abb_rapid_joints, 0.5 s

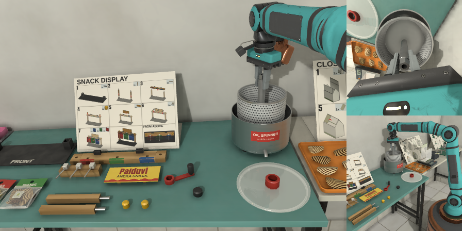R joints 12 9 86 0 85 67, 736 -142 235, 0 0 -100, 98 19 0, 24. Camera -40 381 641, 85 -21 -48, -30 -95 -11
MoveAbsJ [11.9,8.8,85.7,0.3,85.1,67.0], vmax, fine, tool0;
g_MoveTo 24.2;

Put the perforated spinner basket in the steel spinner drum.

MoveAbsJ [11.9,9.4,94.0,0.3,76.3,67.0], vmax, fine, tool0;
g_MoveTo 0.8;
